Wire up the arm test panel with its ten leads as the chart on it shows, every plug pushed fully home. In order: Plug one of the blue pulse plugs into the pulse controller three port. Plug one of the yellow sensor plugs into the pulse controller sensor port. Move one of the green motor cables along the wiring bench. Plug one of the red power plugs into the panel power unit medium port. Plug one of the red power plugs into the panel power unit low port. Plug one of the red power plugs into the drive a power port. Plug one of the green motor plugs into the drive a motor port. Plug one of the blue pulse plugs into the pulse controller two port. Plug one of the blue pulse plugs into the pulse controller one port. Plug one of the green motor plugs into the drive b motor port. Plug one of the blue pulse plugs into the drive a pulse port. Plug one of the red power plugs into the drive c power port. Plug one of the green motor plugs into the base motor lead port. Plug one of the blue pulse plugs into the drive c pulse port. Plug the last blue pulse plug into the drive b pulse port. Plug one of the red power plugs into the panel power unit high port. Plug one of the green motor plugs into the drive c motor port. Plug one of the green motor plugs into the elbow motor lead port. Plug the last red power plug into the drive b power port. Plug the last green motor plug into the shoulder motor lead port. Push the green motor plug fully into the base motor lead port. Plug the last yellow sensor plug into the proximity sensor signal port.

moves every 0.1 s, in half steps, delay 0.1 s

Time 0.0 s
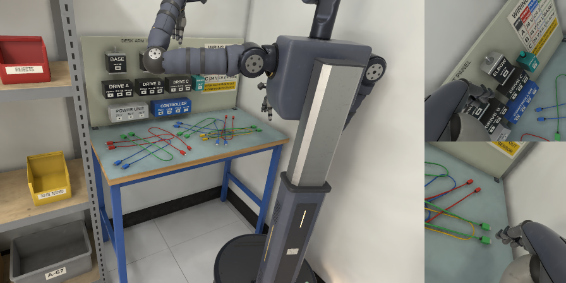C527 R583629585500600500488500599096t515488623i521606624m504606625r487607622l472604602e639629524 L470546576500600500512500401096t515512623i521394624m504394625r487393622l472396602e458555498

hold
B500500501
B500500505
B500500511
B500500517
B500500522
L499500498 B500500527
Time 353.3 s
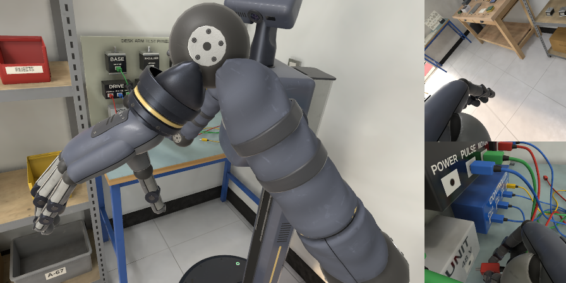C527 R424652596468578553586500551001t515535624i516557625m507544565r490542559l479541553e483634514 L475561318500600500599500517096t515512623i521394624m504394625r487393622l472396602e553570310

hold
hold
hold
hold
hold
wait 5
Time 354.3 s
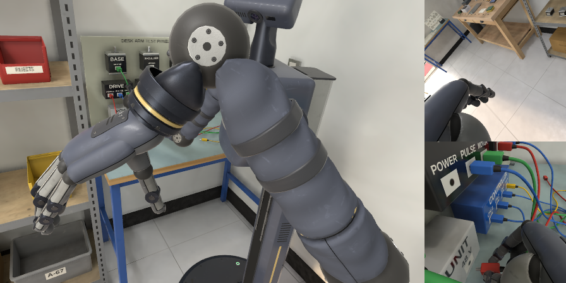C527 R424652596468578553586500551001t515535624i516557625m507544565r490542559l479541553e483634514 L475561318500600500599500517096t515512623i521394624m504394625r487393622l472396602e553570310

hold
hold
hold
hold
hold
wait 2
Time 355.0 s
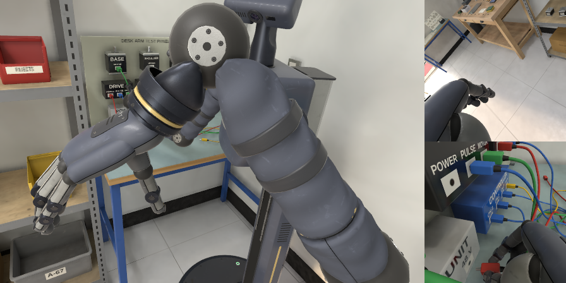C527 R424652596468578553586500551001t515535624i516557625m507544565r490542559l479541553e483634514 L475561318500600500599500517096t515512623i521394624m504394625r487393622l472396602e553570310

hold
hold
hold
hold
hold
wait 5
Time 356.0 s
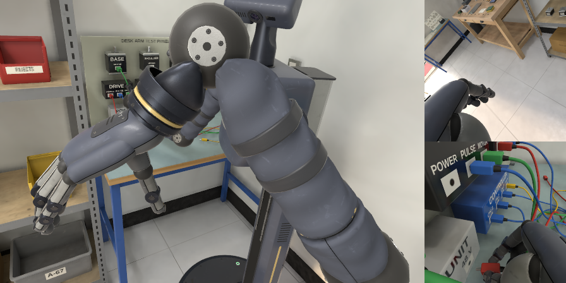C527 R424652596468578553586500551001t515535624i516557625m507544565r490542559l479541553e483634514 L475561318500600500599500517096t515512623i521394624m504394625r487393622l472396602e553570310

hold
hold
hold
hold
hold
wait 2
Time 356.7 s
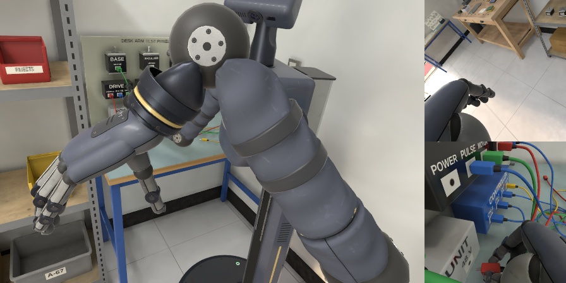C527 R424652596468578553586500551001t515535624i516557625m507544565r490542559l479541553e483634514 L475561318500600500599500517096t515512623i521394624m504394625r487393622l472396602e553570310

R498500501500510500500
R496500501500522500500
R494500502500526500500
R494502502500526500500
R497502503500526500500
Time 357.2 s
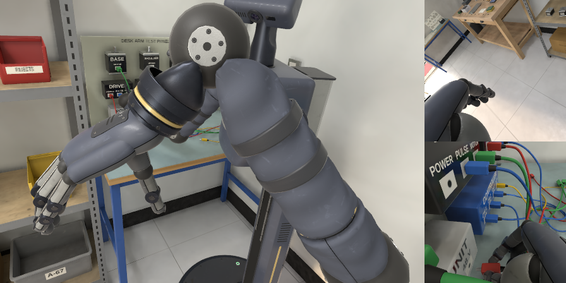C527 R423652596478578558593500536001t515535624i516557625m507544565r490542559l479541553e476629515 L475562318500600500599500517096t515512623i521394624m504394625r487393622l472396602e553571310

R497500503500524500500
R494500508500514500500
R489500513
R489500515
R493500512498500501500
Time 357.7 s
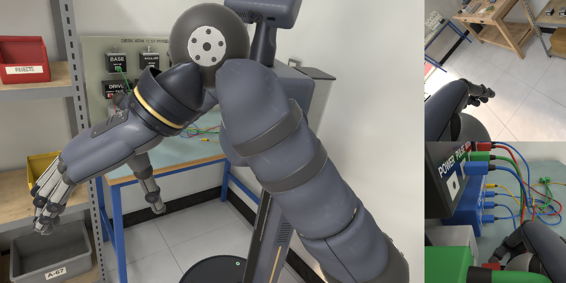C527 R422652598485578560597500525001t514535624i516557625m507544565r490542559l479541553e470624518 L475561318500600500599500517096t515512623i521394624m504394625r487393622l472396602e553571310

R496498507t501506498i501493498
Rt501507498i501491497
Rt502508498i502490497m500500499r500501498l500501499
Rt502509497i502488496m500501498
Rt503511497i502487496l500501498
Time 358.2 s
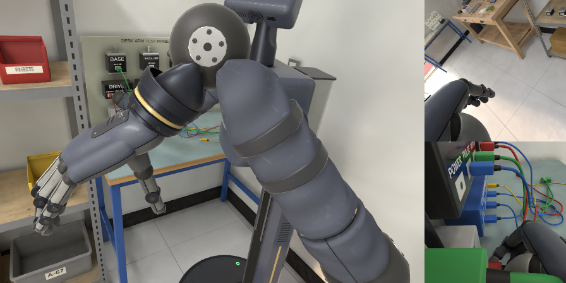C527 R421652599484579560597500525001t513536624i516558626m507545565r490542557l479541552e470623519 L476562318500600500599500517096t515512623i521394624m504394625r487393622l472396602e553570310

Rt503512496i502486495r499501499
Rm500500499
R498500507
R494500510500502500500r500500499
R494500510
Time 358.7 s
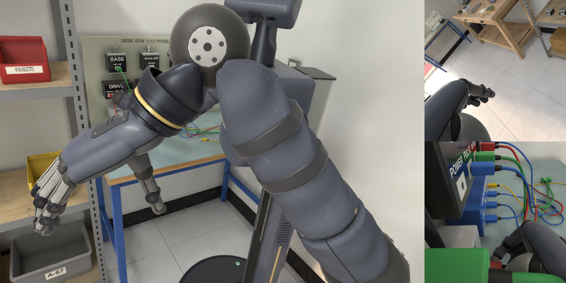C527 R421652599485579560597500524002t512535624i516559626m507545563r490543556l478542551e469622519 L476562317500600500599500517096t515512623i521394624m504394625r487393622l472396602e553570310

R496500507500502500500
hold
hold
R494502510500502500500t506512497
R491502513500504500500
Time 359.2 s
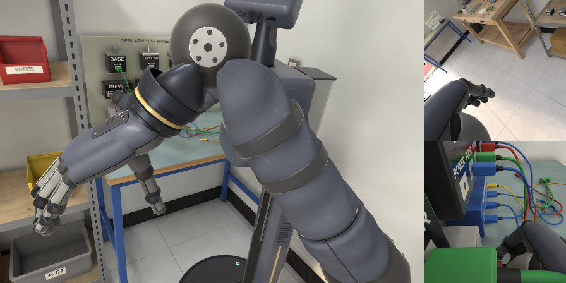C527 R421652600486579560597500523001t512536624i516559626m507545563r490543556l478542551e468621520 L476562317499600500599500517096t515512623i521394624m504394625r487393622l472396602e553570310

hold
hold
hold
R499504504t504505499i501492498
R504504499t501500500i500499500
R504504499t500499500i500502500
